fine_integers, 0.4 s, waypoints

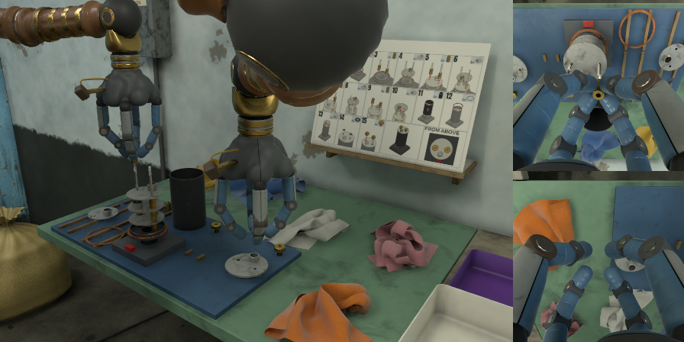R 510 -326 170, 0 0 -100, 71 71 0, 30, tips 0 -25 179, 24 0 179, -1 25 179, -25 0 179. L 521 27 251, 0 0 -100, -71 71 0, 10, tips 0 15 178, 15 0 178, 0 -15 179, -15 0 178. Base. Camera -64 -776 540, 74 58 -33, 61 -79 0
50991,-32632,16979,-11987,-29032,-55,2988,0,-2456,17856,2439,6,17862,-56,2492,17856,-2463,-39,17862,52077,2659,25054,12024,-29000,-23,1025,0,1515,17776,1497,-2,17839,6,-1469,17854,-1513,22,17824,0,0,0

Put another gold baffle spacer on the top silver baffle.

50993,-32580,16987,-11921,-29091,-24,2989,0,-2464,17856,2452,5,17860,-57,2569,17825,-2471,-39,17859,52077,2659,24654,12228,-28932,-31,0,0,932,17444,784,76,17412,14,-601,17416,-712,27,17367,-28,40,6
